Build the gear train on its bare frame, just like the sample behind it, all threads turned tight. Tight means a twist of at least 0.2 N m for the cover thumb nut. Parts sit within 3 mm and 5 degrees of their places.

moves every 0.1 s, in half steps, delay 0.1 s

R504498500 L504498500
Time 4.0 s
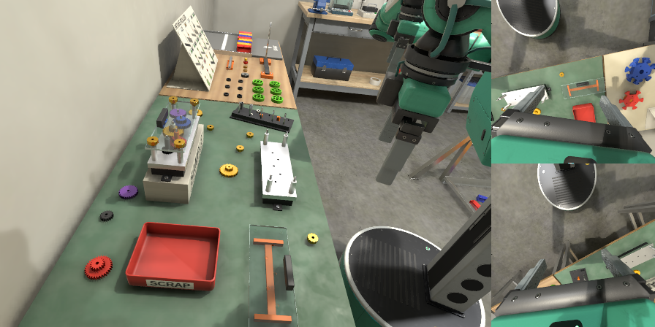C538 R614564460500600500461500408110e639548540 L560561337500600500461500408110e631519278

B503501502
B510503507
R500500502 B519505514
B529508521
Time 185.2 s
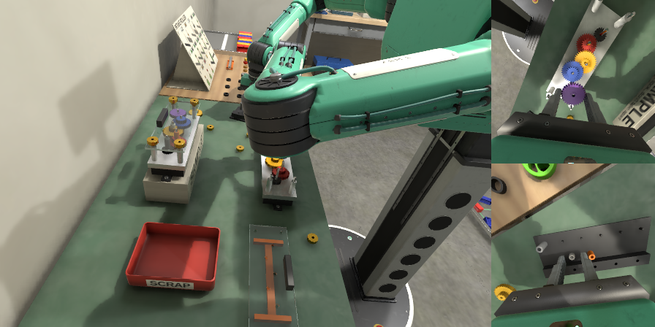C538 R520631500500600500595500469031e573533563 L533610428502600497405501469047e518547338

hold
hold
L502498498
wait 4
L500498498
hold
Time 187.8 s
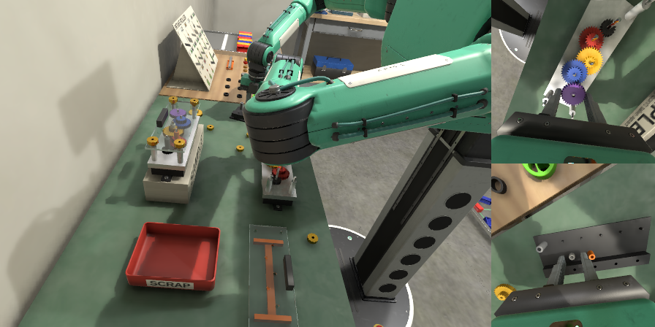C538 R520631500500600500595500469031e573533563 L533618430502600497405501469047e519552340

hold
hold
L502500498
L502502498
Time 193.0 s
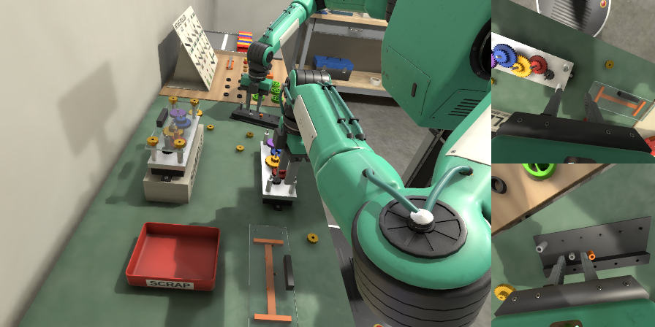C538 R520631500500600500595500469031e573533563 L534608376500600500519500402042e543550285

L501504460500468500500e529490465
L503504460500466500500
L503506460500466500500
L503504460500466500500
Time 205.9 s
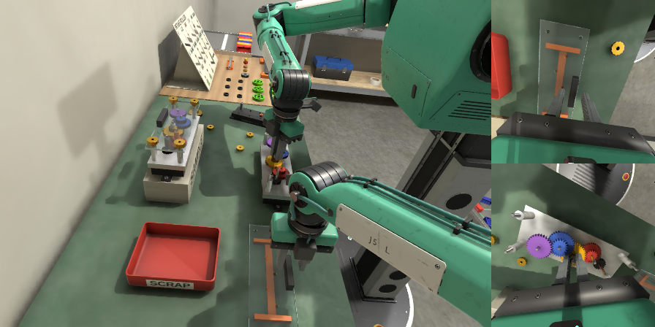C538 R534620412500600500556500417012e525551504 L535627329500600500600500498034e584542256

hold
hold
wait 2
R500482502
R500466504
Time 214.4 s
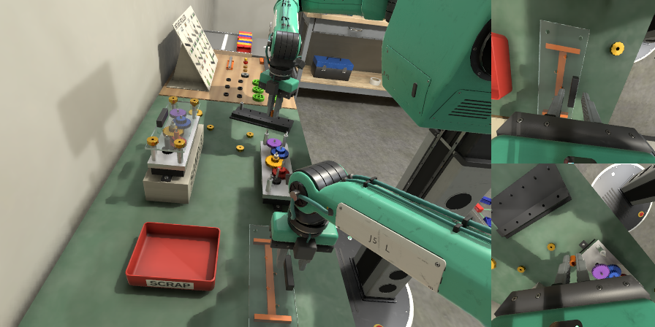C538 R532608451500600501579500439012e545535543 L535626329500600500600500498034e584542256

R515496414498518500500e444520422
R514498416500518500500
R509500412500518500500
R505500408498518500500
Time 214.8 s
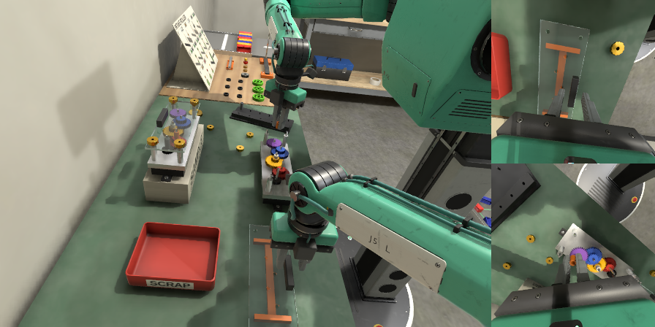C538 R535608434500600501572500430012e532539526 L535626329500600500600500498034e584542256

R507500406498516500500
R511500410500516500500
R512496416500516500500e471512411
R510496426498514502500
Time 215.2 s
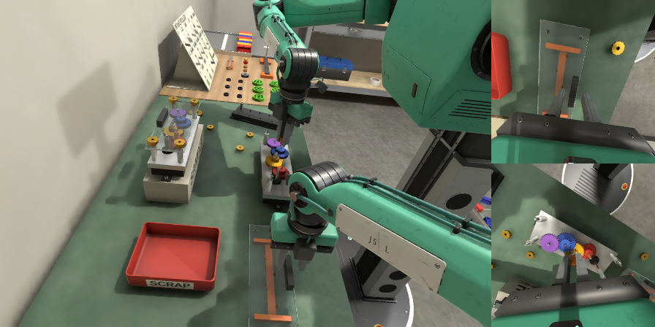C538 R537608412501600501561500421012e524544506 L535627329500600500600500498034e584542256

R507506450498510502500
R503518474498506500500
R502522492
R500520500
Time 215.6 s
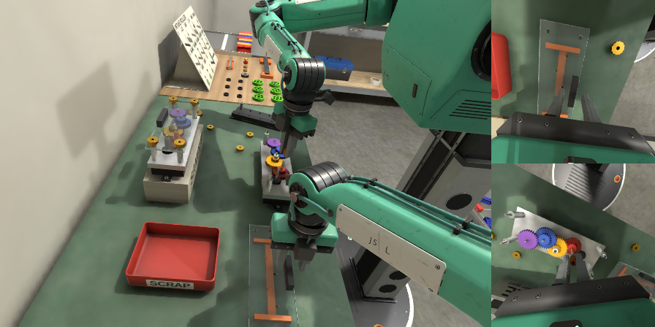C538 R537610402501600500556500417012e522547494 L535627329500600500600500498034e583542256

hold
R502502502
hold
hold
hold
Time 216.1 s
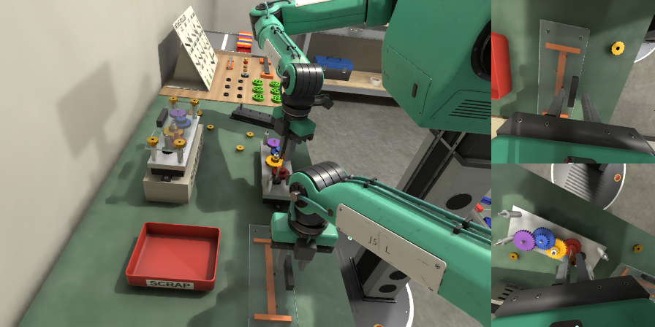C538 R537613402500600500556500417012e522549493 L535627329500600500600500498034e584542256

hold
hold
R502498504
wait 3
R502502504
R502504506
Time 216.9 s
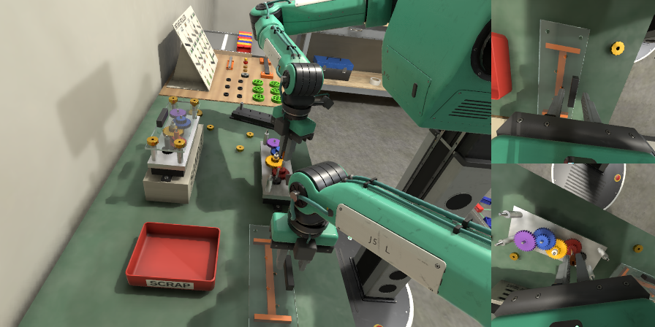C538 R537613402500600500556500417012e522549494 L535627329500600500600500498034e584542256

R504506508
R504506506
hold
R500500502
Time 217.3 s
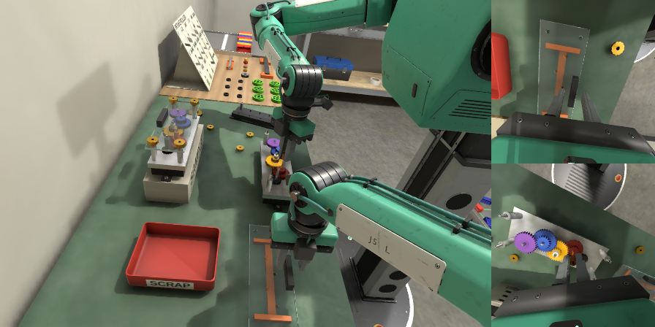C538 R538614403501600500556500417012e523549495 L535627329500600500600500498034e584542256

R500502502
R502506504
R502510504
R502510502
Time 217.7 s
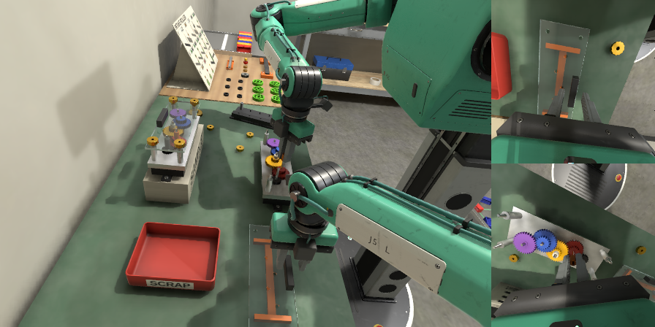C538 R538615403501600500556500417012e523550495 L535627329500600500600500498034e584542256

R502512502
R502514502
R502514504502502500500
L500498502
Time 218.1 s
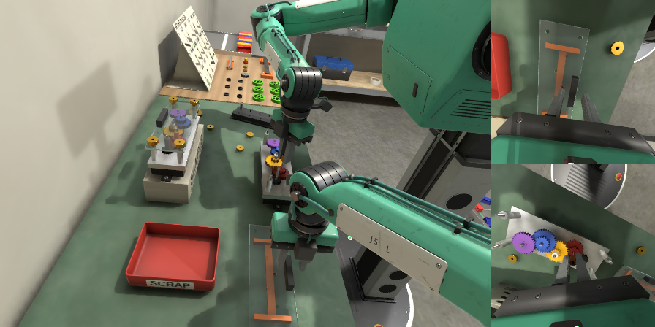C538 R537615403500600499556499417012e523550495 L535627329500600500600500498034e583542256

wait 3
R502510504
R504506504
R504502502
R504500502
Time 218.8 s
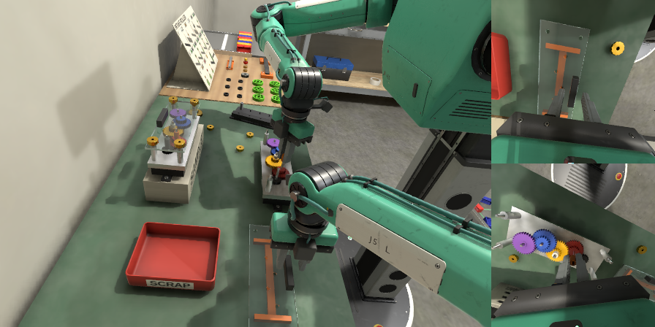C538 R537615403500600500555500417012e523550495 L535627329500600500600500498034e583542256

R502498500
hold
hold
hold
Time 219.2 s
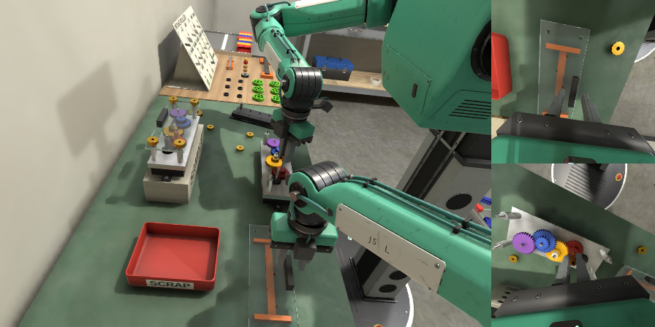C538 R538615403500600500555500417012e523550494 L535626329500600500600500498034e583542256

R502500502
R502502500
R502504500
R502506502
R502506504
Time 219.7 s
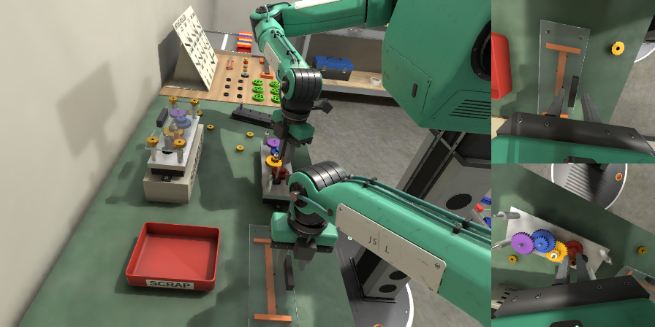C538 R538616403500600500555500417012e523550494 L535626329500600500600500498034e584542256

R502504502
R502502502
hold
hold
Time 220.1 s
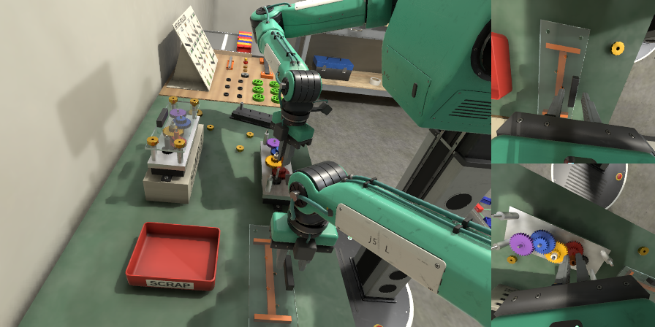C538 R538617403500600500555500417012e523551494 L535627329500600500600500498034e584542256

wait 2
R502502502
R502506502
R502510502
R502510502
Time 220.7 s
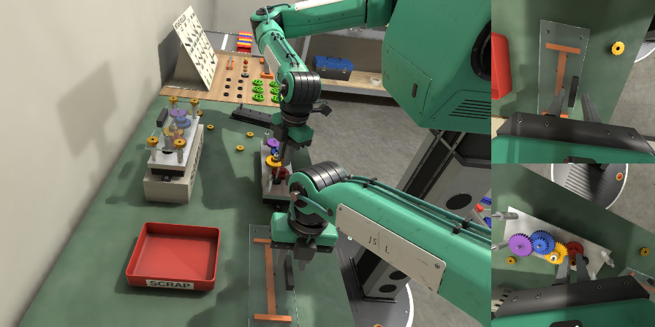C538 R538618403500600500555500417012e523552494 L535627329500600500600500498034e583542256

R502512502
R502512502
R502510502
R502508502e498498498
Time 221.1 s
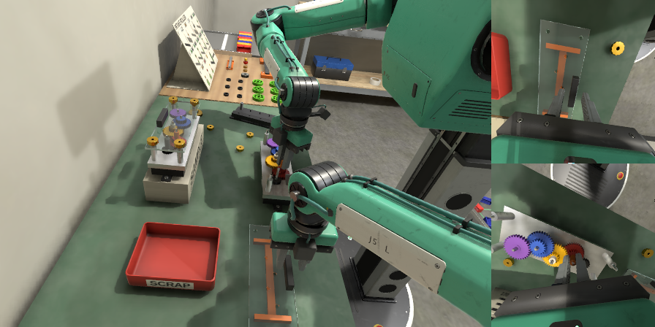C538 R538621403500600500555500417012e524553494 L535627329500600500600500498034e583542256

R502506502
hold
R500500500
hold
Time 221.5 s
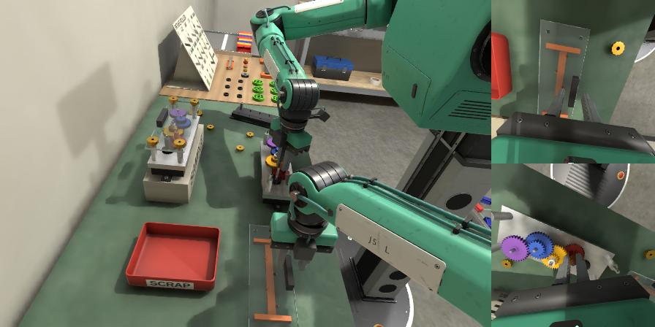C538 R538622403500600500555500417012e523553494 L535627329500600500600500498034e584542256

hold
hold
R502498502500500500515
R502498502500500500509
hold
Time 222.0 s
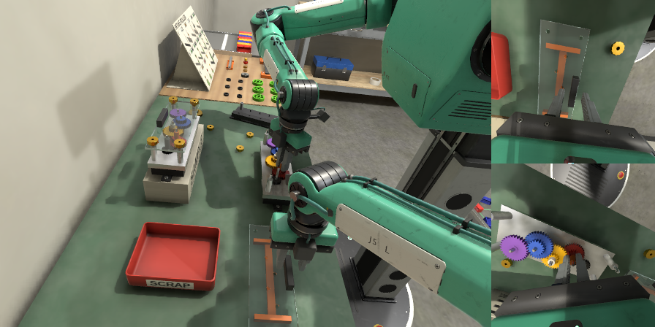C538 R537622403500600500555500417018e523553494 L535627329500600500600500498034e584542256

hold
hold
hold
R502484500
R502466502
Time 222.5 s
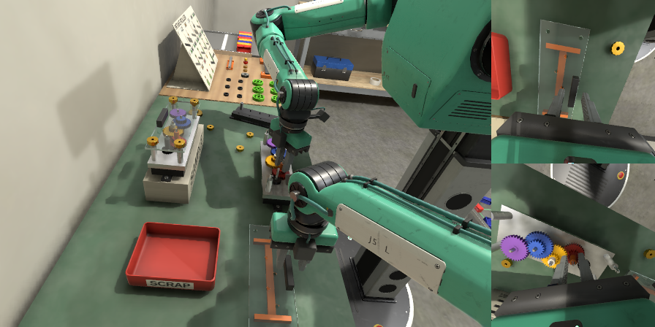C538 R537622403500600500555500417021e523553494 L535627329500600500600500498034e584542256

R502452508
R501450520
R497462546
R494480570500500500505
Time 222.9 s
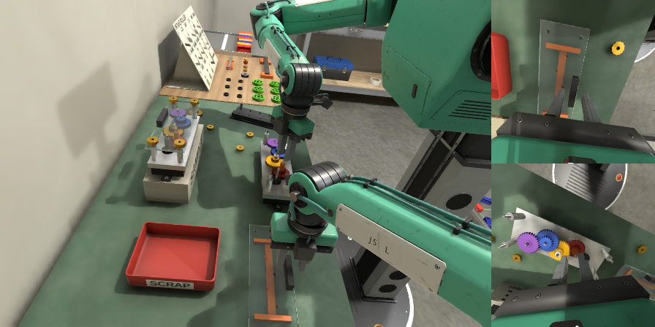C538 R537612406500600500555500417021e523549496 L535627329500600500600500498034e584542256

R491490586
R489494590e529476589
R491494590
R491494588
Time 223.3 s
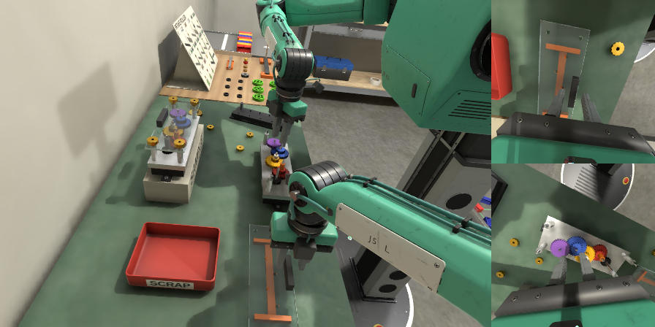C538 R534610424500600500555500417026e527544513 L535626329500600500600500498034e584542256

R489498590
R487500590
R487502590
R489500590e556476574
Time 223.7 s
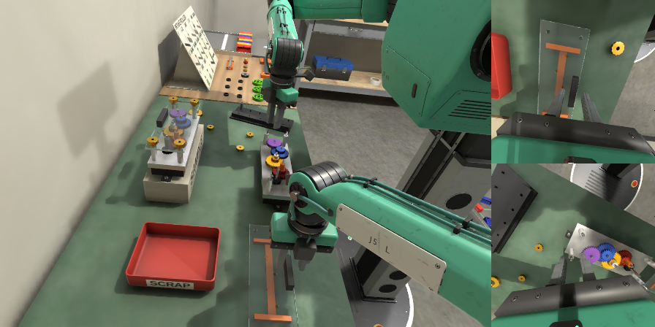C538 R532610440500600500555500417026e537541532 L535627329500600500600500498034e584542256

R483502591e558474568
R477506589e560480562
R473510589e560484554
R473510589
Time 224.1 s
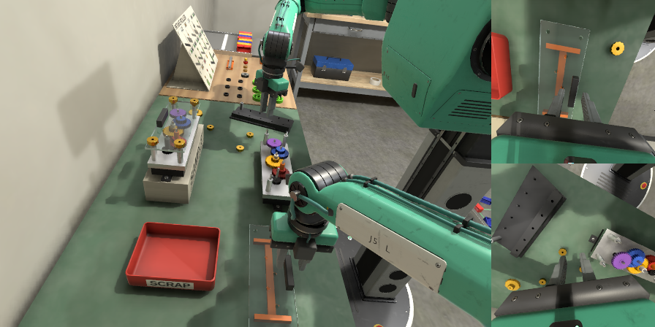C538 R527611461500600500555500417026e549536547 L535626329500600500600500498034e584542256

R473510589
R473510591500500502504
R473510591
R473510589
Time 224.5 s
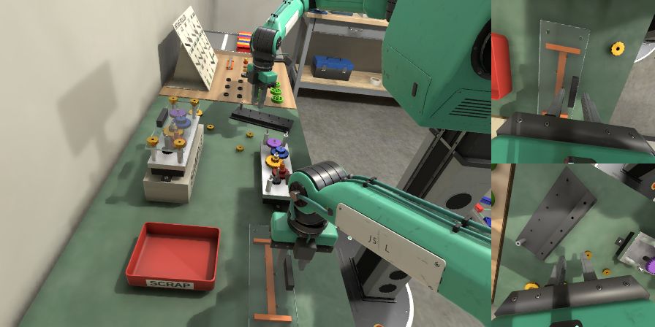C538 R520614480500600500555500417030e563533557 L535627329500600500600500498034e583542256

R473510587502500500497
R473510587
R473508587e533488517
R472506585e526486513
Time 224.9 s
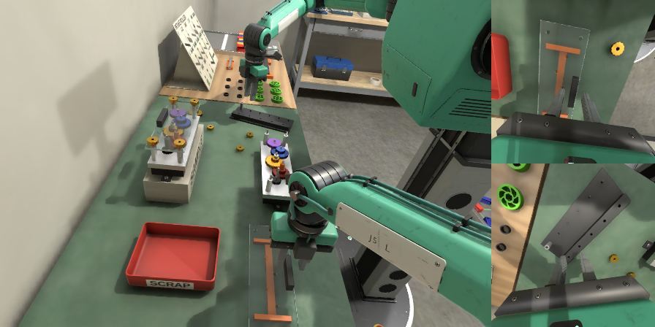C538 R514616499500600500555500417027e573531563 L535626329500600500600500498034e583541256

R476512569
R485522548
R495532526
R500536512
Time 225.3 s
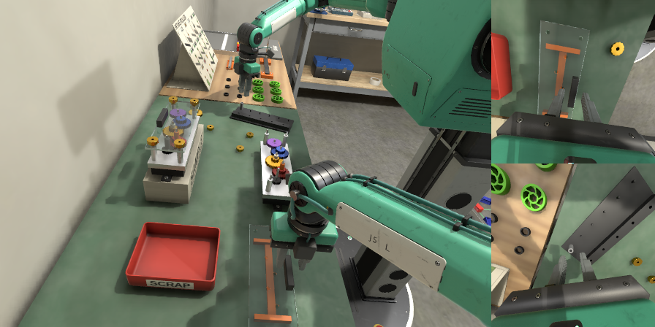C538 R509620512500600500555500417027e577530565 L535626329500600500600500498034e583541256

R502530504
R502522502
R500512498
hold
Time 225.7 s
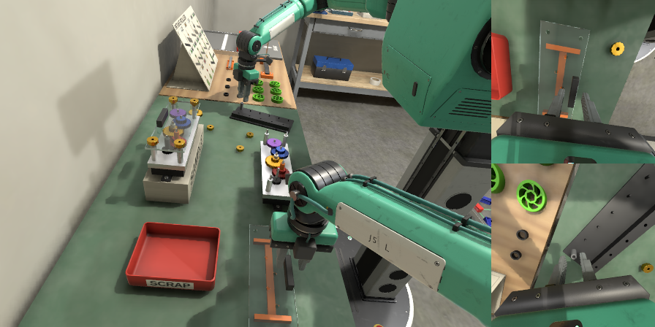C538 R509626513500600501555500417027e576532565 L535626329500600500600500498034e583541256

R502498500
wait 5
R502498498
hold
hold
hold
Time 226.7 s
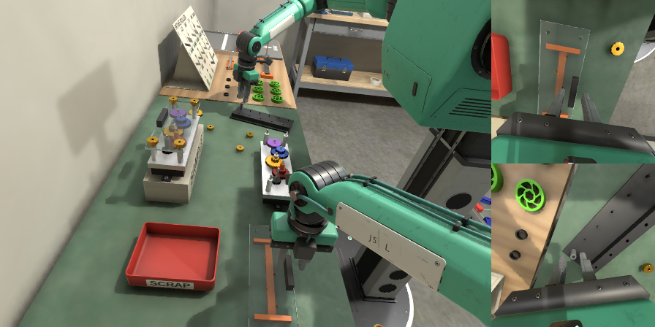C538 R509626513500600501555501417027e576533565 L535626329500600500600500498034e583541256

R500502498
R500506498498500500503
R500510498
R502514498500500500494
R502516498
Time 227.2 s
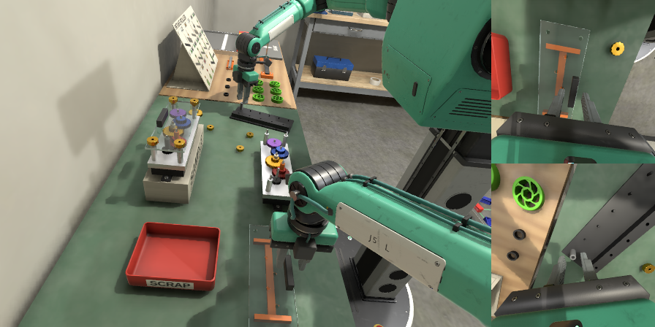C538 R509628512500600500555500417030e576533564 L535626329500600500600500498034e583541256

R500518498500500500500
R500518500
R500518502
R502514502
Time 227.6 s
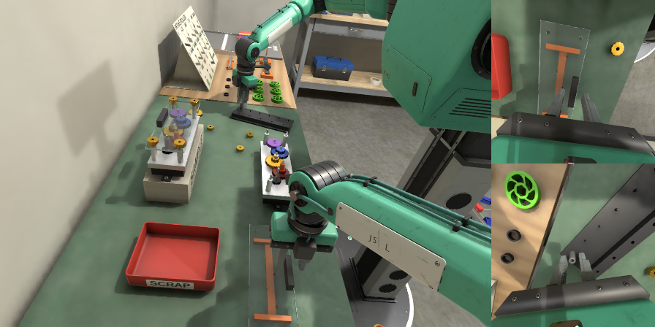C538 R509632512500600500555500417024e574535563 L535626329500600500600500498034e583541256

R502510500
R502506498
R502504498
hold
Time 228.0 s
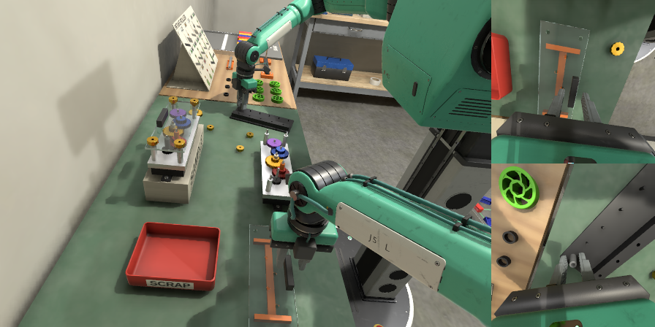C538 R509635512500600500555500417024e574536563 L535626329500600500600500498034e583541256

hold
hold
R502498500500500500476
hold
hold
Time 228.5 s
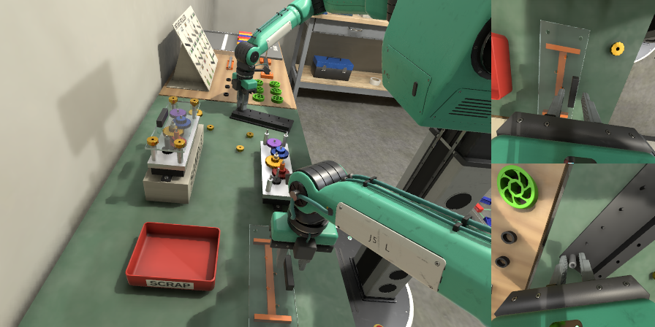C538 R509635512500600500555500417018e574536563 L535626329500600500600500498034e583541256

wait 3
R502496500
R502492500
R502486500
R502482500
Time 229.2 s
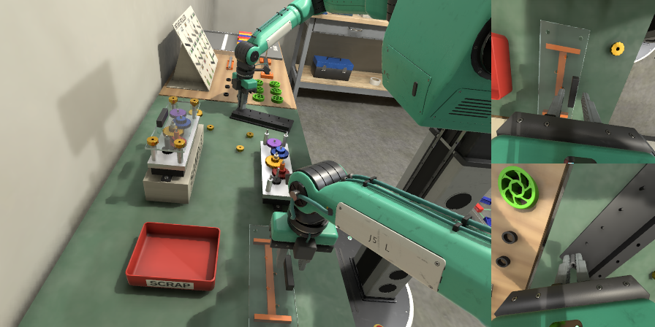C538 R509635512500600500555500417012e574536563 L535626329500600500600500498034e583541256

R500478500
R498476500
R498470500e498486502
R500464500e500482504
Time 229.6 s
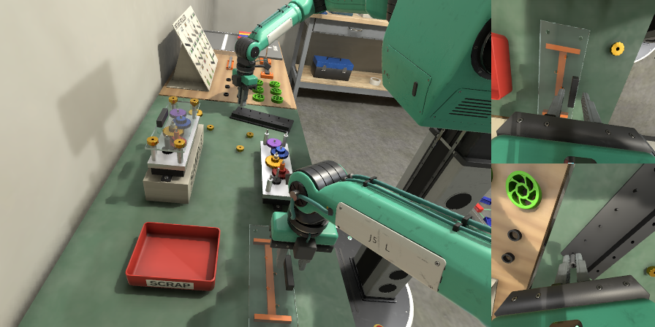C538 R509631512500600500555500417012e575535564 L535626329500600500600500498034e583541256

R502450496
R506442486
R511446464
R518458443
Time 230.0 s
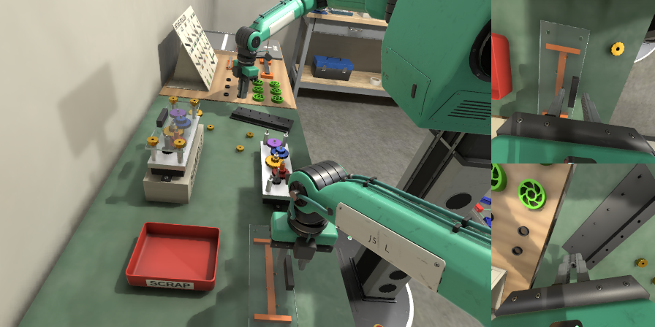C538 R508621511500600500555500417012e576531565 L535626329500600500600500498034e584542256

R522472425
R521482413
R521486409e449504473
R521484407e445502470
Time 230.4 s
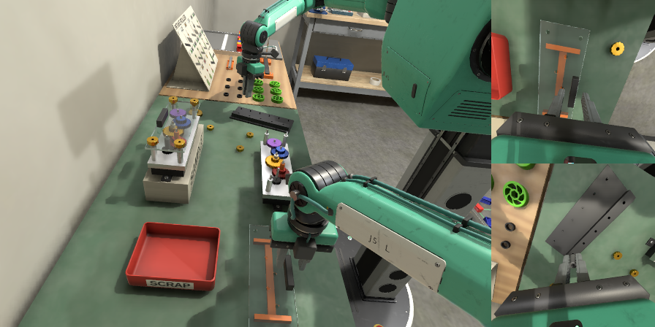C538 R513614496500600500555500417012e571531563 L535626329500600500600500498034e584542256

R523482407e445506468
R525484407e443510464
R523484409e441510458
R523482409e439510454
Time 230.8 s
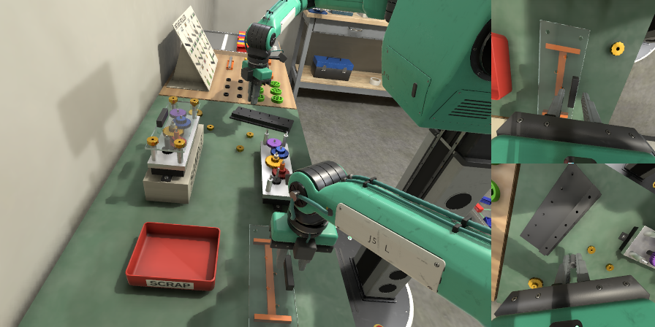C538 R517611477500600500555500417012e560532556 L535627329500600500600500498034e584542256

R523482409e438510448
R523484411e438510444
R521486407e436510436
R523492405e436516428
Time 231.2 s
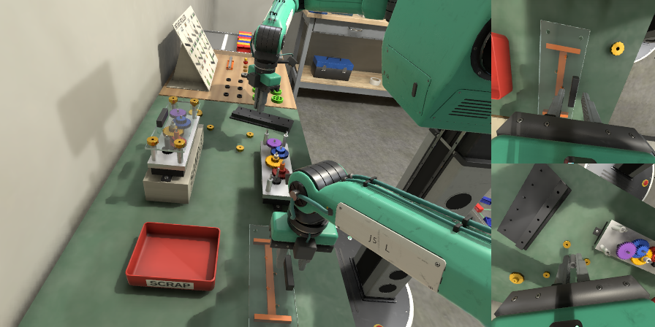C538 R522608457500600500555500417012e547534545 L535626329500600500600500498034e584542256

R519492405e440516424
R519496407e444516420
R519496407e448516415
R519496407e451516413
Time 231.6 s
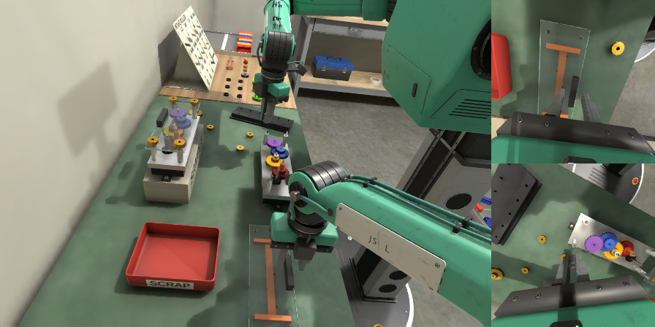C538 R526606437500600500555500417012e534537528 L535626329500600500600500498034e584542256

R515496408e455514409
R515496406e461514407
R515496406e467512405
R517498405e473512405
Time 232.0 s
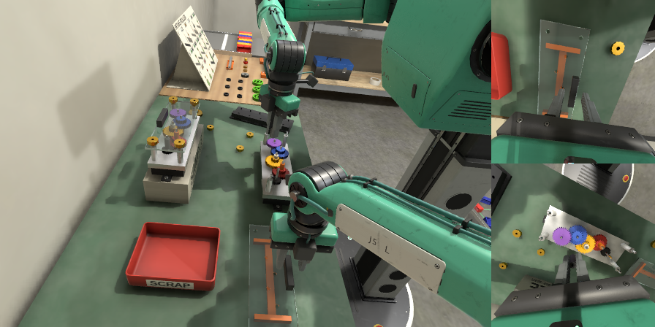C538 R529606417501600500555500417012e524540509 L535627329500600500600500498034e584542256

R517500413e479512411
R514502426
R508512448
R505520470
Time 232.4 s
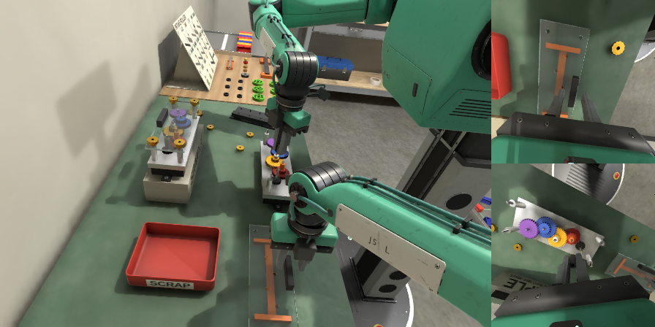C538 R533606398500600501555500417012e520542489 L535627329500600500600500498034e583542256

R504524490
R504520500
R502512504
hold
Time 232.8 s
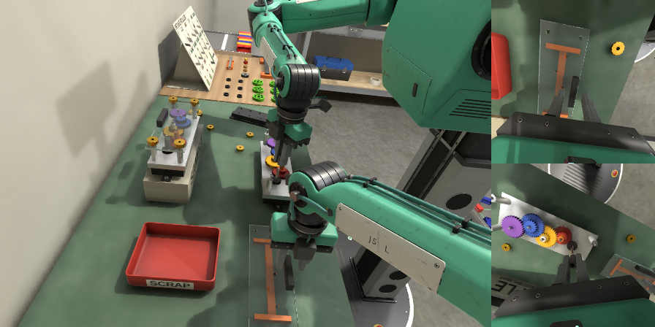C538 R533611394500600500555500417012e520546485 L535627329500600500600500498034e583542256

hold
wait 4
R502498504
hold
hold
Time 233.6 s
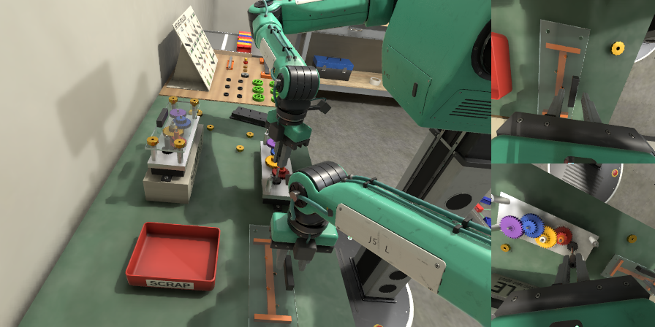C538 R533612394500600500555500417012e520546485 L535627329500600500600500498034e583542256

hold
R502504502
R502508502
R502510504
R502508504
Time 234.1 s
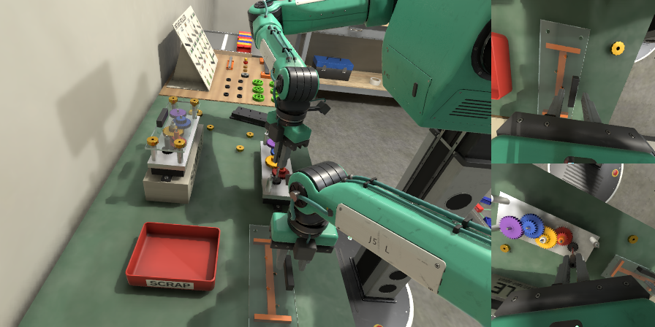C538 R533613394500600500555500417012e520546486 L535627329500600500600500498034e583542256

hold
R502502502
R502502502
R500504502
